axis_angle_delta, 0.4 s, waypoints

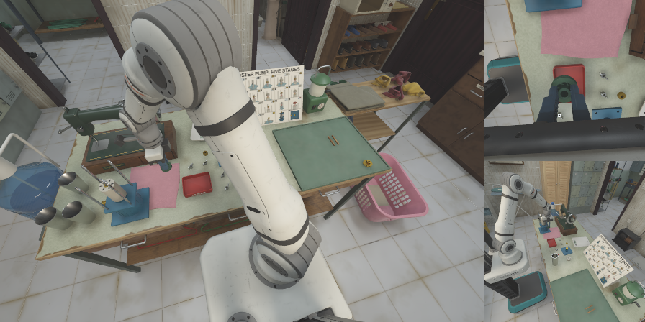R 459 281 228, 0 0 -100, 100 -4 0, 17. Base. Camera -7 128 801, 56 -17 -81, -30 -96 0

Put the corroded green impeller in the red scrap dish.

position: 0.4 -8.1 -14.4; rotation: -0.66 -0.71 0.24 0.3; gripper: 0.0
base: 0.0 0.0 0.0
